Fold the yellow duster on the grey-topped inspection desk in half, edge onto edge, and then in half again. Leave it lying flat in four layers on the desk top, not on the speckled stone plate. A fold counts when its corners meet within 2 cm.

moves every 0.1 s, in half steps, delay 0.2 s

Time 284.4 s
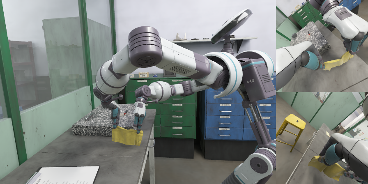C511 R493618522479596482484478404000t521547654i526566656m509556579e591579628 L459609529498599490480490403000t522447654i525427656m509444579e505500426

R503516510 L505502506
R502514513503500500500 L505502511
R502514513506500498500 L507506513
R502512513509502499500 L507506513
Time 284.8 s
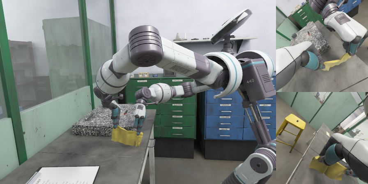C511 R494621523479596481484478404000t521547654i526566656m509556579e592580629 L460609530498599490480489403000t522447654i525427656m509444579e504500427

R503512510509502499500 L504506509
R502506506506502498500 L503504505
hold
hold
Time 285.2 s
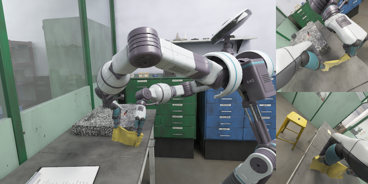C511 R494623526480597487483483403000t521547654i526566656m509556579e592578630 L461610532498599489480489403000t522447654i525427656m509444579e503501427

hold
hold
hold
hold
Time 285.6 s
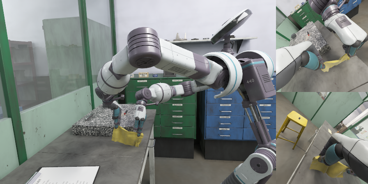C511 R494623526480597487483484403000t521547654i526566656m509556579e592578630 L461610532498599490480489403000t522447654i525427656m509444579e503501427

hold
R501506504503500500500 L502502503
R501512509504500499500 L505506506
R504520512507500500500 L507510510
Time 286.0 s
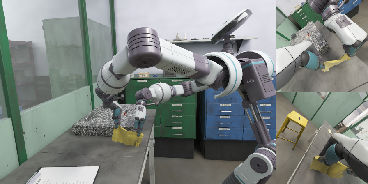C511 R494623526480597488483484403000t521547654i526566656m509556579e592578630 L461610532498599490480489403000t522447654i524427656m509444579e503501427

R502524513509502499500e498488504 L507514513
R503528515510502497500e498488504 L508516514
R502530516510502497500e497492502 L508518514e490508510
R504534512509502499500e498498501 L509520513e490508510
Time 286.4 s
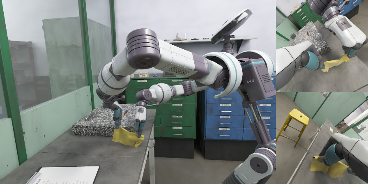C511 R495627528481598492482488402000t521547654i526566656m509556579e592577630 L463612534498599490480489403000t522447654i525427656m509444579e502503428

R501530512509502499500 L509520513e490510510
R501526509 L508518511
R501522504506500498500 L506514508
R501514502 L502508503
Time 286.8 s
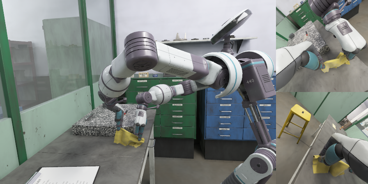C511 R495634532482598499481496402000t521547654i526566656m509556579e592576631 L465616537498599489480489403000t522447654i525427656m509444579e500505430

hold
hold
hold
hold
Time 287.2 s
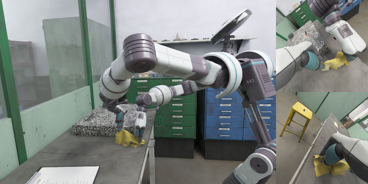C511 R495636532483599501481498402000t521547654i526566656m509556579e591576630 L465618538498599490480489403000t522447654i525427656m509444579e499506431

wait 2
R502494506494500502500 L500500507494502502500
R502490513490498503500 L501500514490502503500
R505488524485498503500 L499500526485500503500
R505488528485498503500 L499500530485500503500
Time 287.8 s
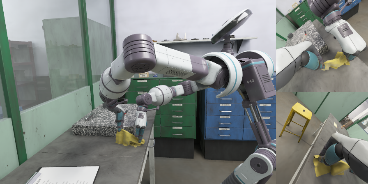C511 R496635533482598498481494402000t521547654i526566656m509556579e593577632 L465618539497599486479486403000t522447654i524427656m509444579e498507432

R507490530485498503500 L499504533487500502500
R505494528487498502500 L499506530490500503500
R506500525487496502500 L503510528492500503500
R503504525488498501500 L503508525496500501500
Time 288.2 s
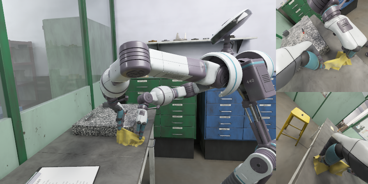C511 R497633538480597488483484403000t521547654i526566656m509556579e600583636 L465618545496597477480476405000t522447654i524427656m509444579e493515436

R504506519493498500500 L503508518e491540504
R502504513496498501500 L501508512e494528505
hold
hold
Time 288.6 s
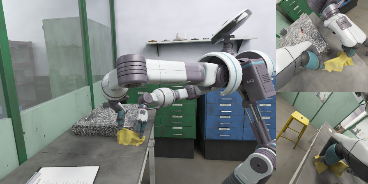C511 R497634542479596482485478404000t521547654i526566656m509556579e604587637 L465620549495597475480474405000t522447654i524427656m509444579e491523437

R500500500
L500500500
hold
hold
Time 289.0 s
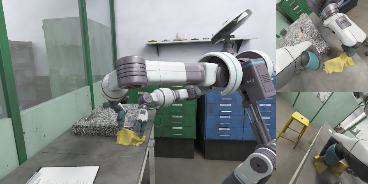C511 R497634542479596481485478404000t521547654i526566656m509556579e604587637 L465620549495597475480474405000t522447654i524427656m509444579e491524437

hold
hold
hold
hold
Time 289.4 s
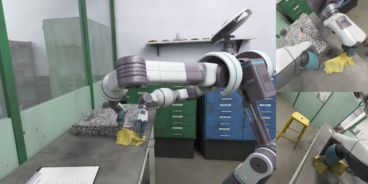C511 R497634542479596481485478404000t521547654i526566656m509556579e604587637 L465620549495597475480475405000t522447654i524427656m509444579e491524437

R493498497504502499500 L499502498504500499500
R488498497510504497500 L492502496510500497500
R479494491515504497500e464460491 L479504491516500498500
R473494490515502497500e460458485 L465508488518500497500
R465494488513502498500e458464476 L457512489516500496500
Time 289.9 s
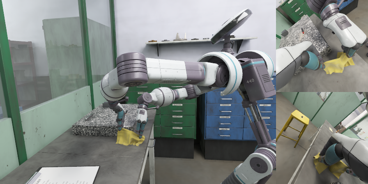C511 R495634542480597487483484403000t521547654i526566656m509556579e600583636 L463621548496598481480480404000t522447654i525427656m509444579e492520436

R460496489512502499500e462472471 L454514491512500496500
R460500489e465482468 L455520493
R461502491506500498500 L457522494
R465506496504502499500 L460522496
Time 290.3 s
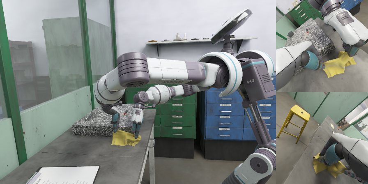C511 R488633540482598495482491402000t521547654i526566656m509556579e592577630 L455624547499599489479489403000t522447654i525427656m509444579e492523435

R469508495504502499500 L466520500497500502500
R477510499 L476516500495500503500
R483506500 L482512503495500503500
R491504501501500502500 L491506501
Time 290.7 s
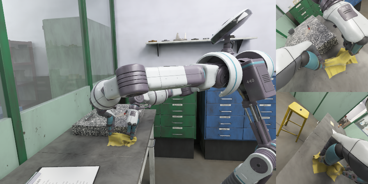C511 R481635539483598498481494402000t521547654i526566656m509556579e587576625 L448628546498599488479488403000t522447654i525427656m509444579e491534436

hold
hold
hold
R496502501 L494504502
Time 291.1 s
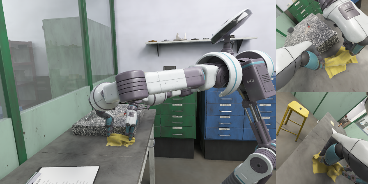C511 R480635539482598498481495402000t521547654i526566656m509556579e587576624 L446629546497599487479486403000t522447654i525427656m509444579e491537436

R490504503 L488510504
R484506504 L481518508
R477508506 L477520512
R475508506 L473522514502500499500
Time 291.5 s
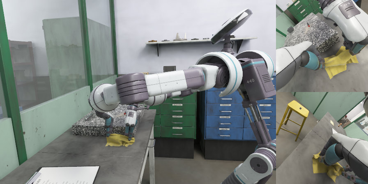C511 R479636540482598498481495402000t521547654i526566656m509556579e586577622 L444630547497599487479486403000t522447654i525427656m509444579e491542436

R474508504 L473524514506500498500
R475508503503500500500 L477524512509500499500
R480510502 L481522508510500500500
R485508503503500500500 L485518506510498500500
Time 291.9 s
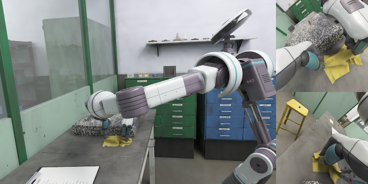C511 R473637541482598498481495402000t521547654i526566656m509556579e583577618 L439635550499600490479490403000t522447654i525427656m509444579e491555439

R490508503 L490516503510498497500
R494506502 L493512500510500497500
R496504501 L496506501509500499500
L497502500506500501500
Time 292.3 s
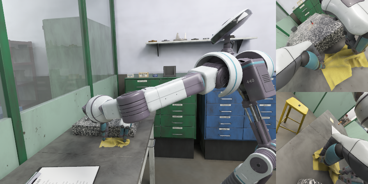C511 R471639541482598499481496402000t521547654i526566656m509556579e582577615 L437638551500600497480498402000t522447654i525427656m509444579e491558439

R500500500
hold
hold
R501500494 L501500494
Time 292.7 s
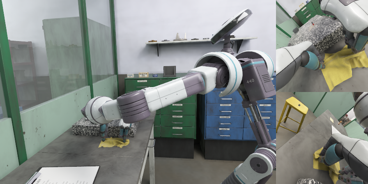C511 R471639541482598500481496402000t521547654i526566656m509556579e582577615 L437639551500600500480500402000t522447654i525427656m509444579e491557438

R502500489 L501500487
R504500482e496494498 L504500478
R507498475 L505500472
R507498473 L505498467
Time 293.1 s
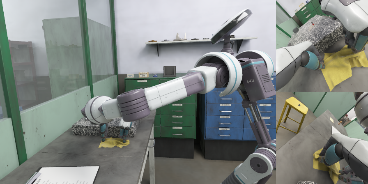C511 R471639540482598499481496402000t521547654i526566656m509556579e582577615 L437639550500600500480500402000t522447654i525427656m509444579e491556438

R508500470 L507500465
R508500470 L507500465
R509500471 L507500468500500497500
R506500481 L504500475
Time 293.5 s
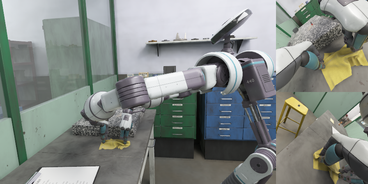C511 R472639534482598500481496402000t521547654i526566656m509556579e581577614 L438639543499600500480500402000t522447654i525427656m509444579e491543436

R503500488 L503500483
R500500493 L501500492
hold
R500500500
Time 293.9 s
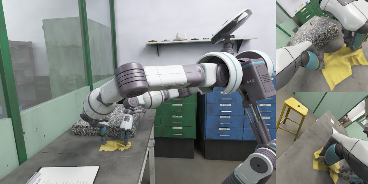C511 R474639530482598500481496402000t521547654i526566656m509556579e580577613 L439639538501600500480500402000t522447654i525427656m509444579e490530437

hold
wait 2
Lt501502500i501497501
hold
hold
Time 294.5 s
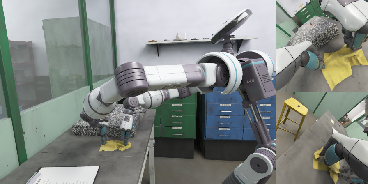C511 R474639530482598499481496402000t521547654i526566656m509556579e580577613 L439639538501600500480500402000t522447654i525427656m509444579e490531437

Lt500502500i501497501
Li502497500
Lt500502499i502497500
Li502497500
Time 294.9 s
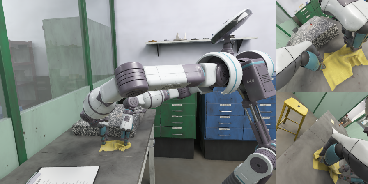C511 R474639530482598499481496402000t521547654i526566656m509556579e580577613 L439639538501600500480500402000t522449654i526423658m509444579e490531437

Lt500502499i502497500
Li502497500
Lt500502499i502497500
Lt499503499i501497500
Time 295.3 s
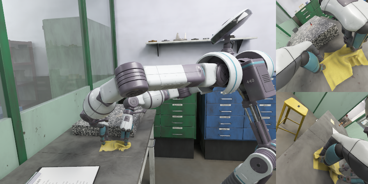C511 R474639530482598499481496402000t521547654i526566656m509556579e580577613 L439639538501600500480500402000t522451653i529420657m509444579e490531437

Lt499504500i500497500
Lt499506501
Lt499507501i500500499
Lt500504500i496506498m500501510
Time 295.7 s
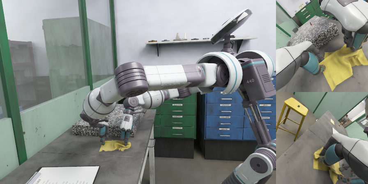C511 R474639530482598499481496402000t521547654i526566656m509556579e580577613 L439639538501600500480500402005t522455653i530416657m509444579e490531437

L500494500499500496500t500506500i495505498
L501486502497500492500t500507500i496499499
L501480502t500510500i496493499m499500507
L506478501t500511500i497490499
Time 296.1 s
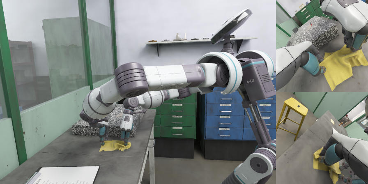C511 R474639530482598499481496402000t521547654i526566656m509556579e580577613 L439638538503600500479500402008t521461653i526421655m509445587e490531437

L514480502t500511500i497490499
L523486501m500500501
L528496497500500497500
L524504495
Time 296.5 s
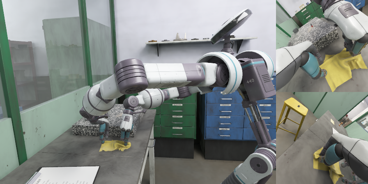C511 R474639530482598499481496402000t521547654i526566656m509556579e580577613 L442634539504600499479500402027t521475653i522409654m508446593e491525437

L519512496
L513518498
L509524499
L504526499
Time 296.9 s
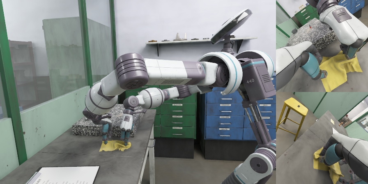C511 R474639530482598499481496402000t521547654i526566656m509556579e580577613 L446635538505600499480500402029t521476653i522408654m508446593e491523437

L500524500
L500522500
L500516500
L500512497
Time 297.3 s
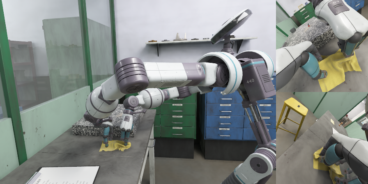C511 R474639530482598499481496402000t521547654i526566656m509556579e580577613 L446640538505600499480500402029t521476653i522408654m508446593e491527437

hold
L499512498t501499500i500499501
hold
hold
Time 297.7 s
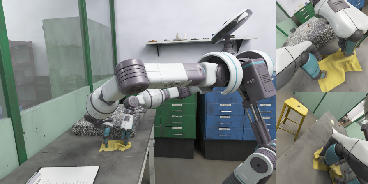C511 R474639530482598499481496402000t521547654i526566656m509556579e580577613 L446640538505600499480500402029t521477653i522408654m508446593e491528437

Lt500501500i499497500
L500512497498498501500t501505500i499492500
L499512498498496501500t501510500i499487500
L499510498498494501500t501515500i499482500e500488503
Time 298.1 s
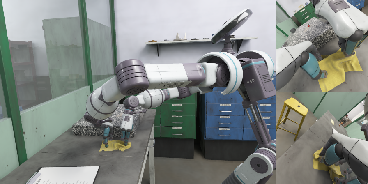C511 R474639530482598499481496402000t521547654i526566656m509556579e580577613 L446640538505600500480501402029t521477653i522409654m508446593e491528437

L497510500500494500500t500518500i499477500e500490503
L497510500499494498500t500519499i500476498
L497510500497494500500t499516499i500479497
L499508498498494501500t500513499i501485498
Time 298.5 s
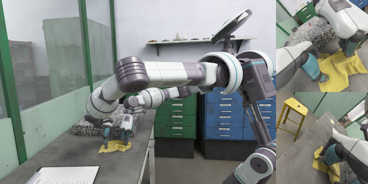C511 R474639530482598499481496402000t521547654i526566656m509556579e580577613 L446640538505600500484501401061t522496653i521385654m508446593e490526437

L499506498500494500500i500492499
L499506498500494500500i500497500
L497506500500494500500t500495501i500509502
L499506498500494500500t500487502i500516503m500500497
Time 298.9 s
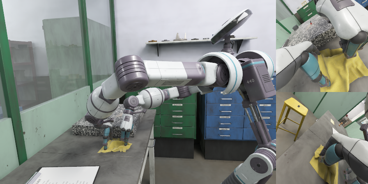C511 R474639530482598499481496402000t521547654i526566656m509556579e580577613 L446641538505600499488500401078t522507652i521372652m508446593e490525438

L499506498500494500500t500482502i500520503m500501496
L499506498500494500500t500484502i501517503
L499510498500494500500t500490500i501512501m500500496
L498512497500494500500t500496499i501506500m500500496
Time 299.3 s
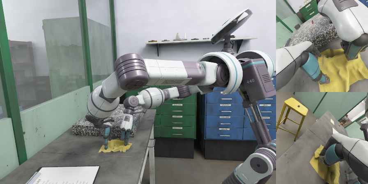C511 R474639530482598499481496402000t521547654i526566656m509556579e580577613 L445640539505600500491500400059t522495654i521385655m508446590e491523438

L498512497499494498500t500500499i500501500m500500496
L499512498497494500500t500499500i500501500m500500496
L499512498
Lt501500500m500499499
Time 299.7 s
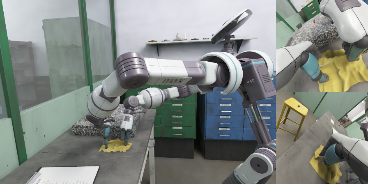C511 R474639530482598499481496402000t521547654i526566656m509556579e580577613 L445640539505600501496501400052t521491653i522391655m508446585e491522438

Lt500501500i499500500m500499502
Lm500500504
L499510496t500501500i499499500m500500504
L499500496m500500504
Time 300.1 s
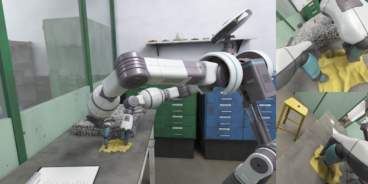C511 R474639530482598499481496402000t521547654i526566656m509556579e580577613 L445640539505600501496501400053t521491654i522391655m508445584e491522438

L498486497t500502500m500500503
L496470498
L493456497500500500500t500507499i500495499m500500504
L492454496500510500500t500508499i500494499e507494490
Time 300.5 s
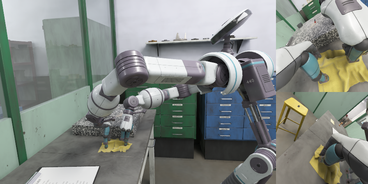C511 R473639530482598499481496402000t521547654i526566656m509556579e580577613 L444638538505600500496500400054t521493654i521390655m508446589e491518438

L488462494500520500500t500506500
L491482494499518498500
hold
L500502500
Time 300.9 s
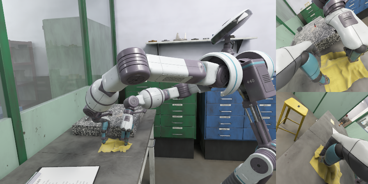C511 R474639530482598499481496402000t521547654i526566656m509556579e580577613 L443630537504600500488500401064t521500653i521384654m508446593e492518436

hold
hold
hold
hold
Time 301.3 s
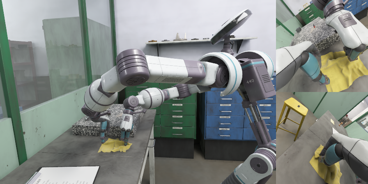C511 R474639530482598499481496402000t521547654i526566656m509556579e580577613 L443630537505600499486500401065t521500653i521384654m508446593e492519436

L498502501t500497500i500505500
L498502501500502500500t500494500i500508500
L498504501t500491500i500511500
L498504501499502498500t500490500i500511500
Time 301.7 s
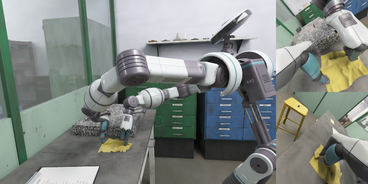C511 R474639530482598499481496402000t521547654i526566656m509556579e580577613 L442630537505600499486500401060t521497653i521389654m508446593e492520436

L497504502500502497500t500489500i500511500
L497504502500504497500t500490500i500511500
L497506502t500491500i501510500
L498506501t500491500i501511501
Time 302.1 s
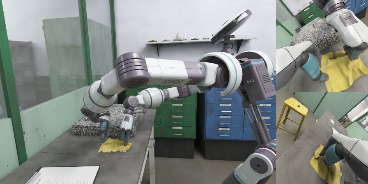C511 R474639530482598499481496402000t521547654i526566656m509556579e580577613 L442631538506600499484500401040t521485653i521403654m508446593e491523436

L498504501500502500500t500491500i501511501
L498504501t500490500i500505500
L498506501499504498500t500490500i500505500
L498506501t501499499i501505499
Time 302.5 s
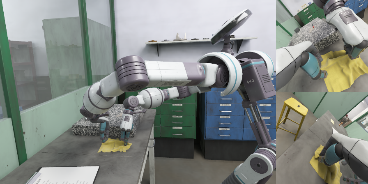C511 R474639530482598499481496402000t521547654i526566656m509556579e580577613 L442632538506600499483500402024t521474654i522415655m508446593e491525436

L496508501t501497499i501509499m500500497
L496506501500502500500t500498500i500501500m500500501
L498508501500504497500t500498500i500501500m500500501
L500508503t500494499i500503499m500500499
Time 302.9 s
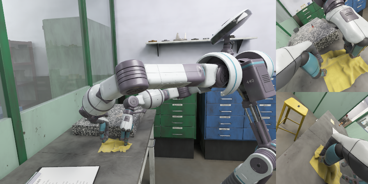C511 R474639530482598499481496402000t521547654i526566656m509556579e580577613 L441633538507600498481500402015t522469653i523421655m508446591e491529436

L498508501t500499500i500498500m500500501
L498506501m500500501
L500508500m500500501
L502510499
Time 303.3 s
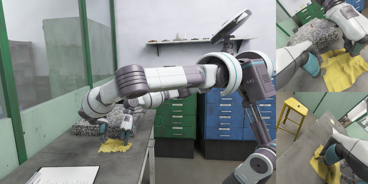C511 R473639530482598499481496402000t521547654i526566656m509556579e580577613 L441635538508600498480500402014t522467653i523419655m508446593e491533436

L500512500
L500512500
L500514500
L500514500
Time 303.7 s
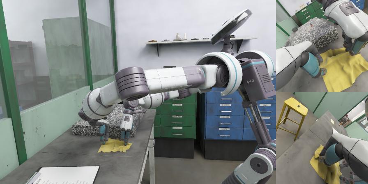C511 R474639530482598499481496402000t521547654i526566656m509556579e580577613 L441637538508600498480500402015t522467653i523418655m508446593e491535436

L500518500
L500518500
L500514500
L500512500
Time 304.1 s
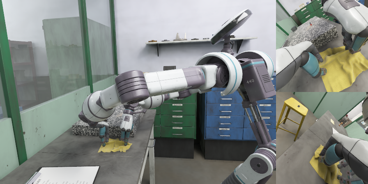C511 R474639530482598499481496402000t521547654i526566656m509556579e580577613 L441640538508600498480500402015t522467653i523418655m508446593e491538436

Li499498500
L499512498t500499500
hold
Li499497501
Lt500498500i500498501
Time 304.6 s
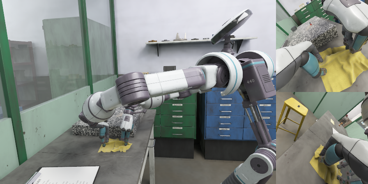C511 R474639530482598499481496402000t521547654i526566656m509556579e580577613 L441640539508600499480500402015t522467653i523418654m508446593e491540436

Lt499495500i500502501
Li500503500
Li500504500
Lt500496500i500505500
hold
Lt500496500i500504500
